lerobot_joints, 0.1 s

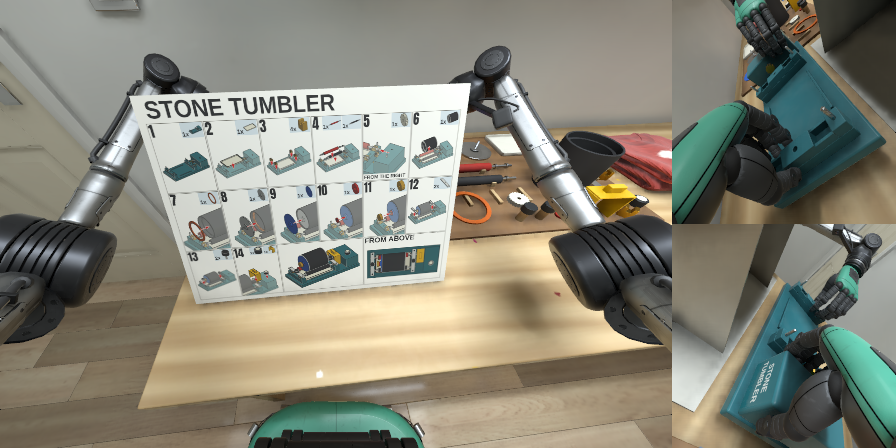R joints 77 25 -32 64 91 -95 -70, 626 -124 72, 4 21 -98, -12 97 20, 65, tips 17 3 125, 21 82 125, 4 83 126, -12 84 121, -28 84 110. L joints 78 26 -29 57 87 -93 -66, 656 168 60, 2 -20 -98, -11 97 -20, 18, tips 17 -31 124, 24 -64 125, 4 -65 126, -12 -66 122, -27 -61 108. Torso joints 140. Base. Head 0 34. Camera 205 0 370, 64 0 -77, 0 -100 0
{"right_j1.pos": 77.3, "right_j2.pos": 24.7, "right_j3.pos": -32.4, "right_j4.pos": 63.6, "right_j5.pos": 91.3, "right_j6.pos": -95.4, "right_j7.pos": -69.9, "right_grip.pos": 67, "right_thumb_x.pos": 16.5, "right_thumb_y.pos": 3.0, "right_thumb_z.pos": 124.8, "right_index_x.pos": 20.8, "right_index_y.pos": 82.5, "right_index_z.pos": 125.3, "right_middle_x.pos": 4.0, "right_middle_y.pos": 83.0, "right_middle_z.pos": 125.7, "right_ring_x.pos": -12.1, "right_ring_y.pos": 83.9, "right_ring_z.pos": 121.5, "right_little_x.pos": -27.7, "right_little_y.pos": 83.7, "right_little_z.pos": 109.8, "left_j1.pos": 77.8, "left_j2.pos": 25.5, "left_j3.pos": -28.7, "left_j4.pos": 56.6, "left_j5.pos": 86.6, "left_j6.pos": -92.9, "left_j7.pos": -66.2, "left_grip.pos": 19, "left_thumb_x.pos": 16.8, "left_thumb_y.pos": -31.2, "left_thumb_z.pos": 123.6, "left_index_x.pos": 23.7, "left_index_y.pos": -63.9, "left_index_z.pos": 125.3, "left_middle_x.pos": 3.6, "left_middle_y.pos": -64.5, "left_middle_z.pos": 125.7, "left_ring_x.pos": -12.5, "left_ring_y.pos": -65.7, "left_ring_z.pos": 121.5, "left_little_x.pos": -27.4, "left_little_y.pos": -60.5, "left_little_z.pos": 108.4, "t1.pos": 140.1, "forward.pos": 0.0, "left.pos": 0.0, "turn_left.pos": 0.0, "pan.pos": 0.1, "tilt.pos": 34.4}

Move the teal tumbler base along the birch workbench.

{"right_j1.pos": 76.4, "right_j2.pos": 25.1, "right_j3.pos": -32.3, "right_j4.pos": 64.3, "right_j5.pos": 91.3, "right_j6.pos": -94.8, "right_j7.pos": -70.3, "right_grip.pos": 52, "right_thumb_x.pos": 15.2, "right_thumb_y.pos": 54.1, "right_thumb_z.pos": 112.8, "right_index_x.pos": 20.1, "right_index_y.pos": 57.8, "right_index_z.pos": 121.0, "right_middle_x.pos": 3.9, "right_middle_y.pos": 69.3, "right_middle_z.pos": 122.3, "right_ring_x.pos": -12.1, "right_ring_y.pos": 77.0, "right_ring_z.pos": 120.7, "right_little_x.pos": -27.8, "right_little_y.pos": 83.7, "right_little_z.pos": 109.8, "left_j1.pos": 77.3, "left_j2.pos": 26.6, "left_j3.pos": -30.4, "left_j4.pos": 57.1, "left_j5.pos": 88.3, "left_j6.pos": -91.4, "left_j7.pos": -66.6, "left_grip.pos": 3, "left_thumb_x.pos": 20.0, "left_thumb_y.pos": -72.6, "left_thumb_z.pos": 101.5, "left_index_x.pos": 20.0, "left_index_y.pos": -40.4, "left_index_z.pos": 115.2, "left_middle_x.pos": 4.7, "left_middle_y.pos": -50.4, "left_middle_z.pos": 119.2, "left_ring_x.pos": -12.0, "left_ring_y.pos": -59.3, "left_ring_z.pos": 119.6, "left_little_x.pos": -27.3, "left_little_y.pos": -60.7, "left_little_z.pos": 108.5, "t1.pos": 140.8, "forward.pos": 0.0, "left.pos": 0.0, "turn_left.pos": 0.0, "pan.pos": 0.0, "tilt.pos": 34.4}
